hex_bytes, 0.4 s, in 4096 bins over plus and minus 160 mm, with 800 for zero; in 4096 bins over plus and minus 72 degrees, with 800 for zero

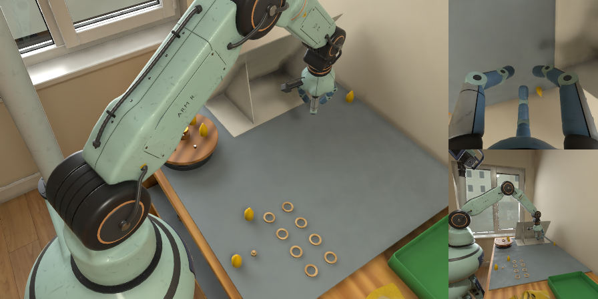R 252 713 782, 12 97 20, 21 -22 95, 34, tips 0 -25 147, 22 13 147, -22 13 146. Base. Camera 844, -1 76 65, 100 1 0

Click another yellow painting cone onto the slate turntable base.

69289282F7FA7D5801C1C800800800800800800800800800800800800
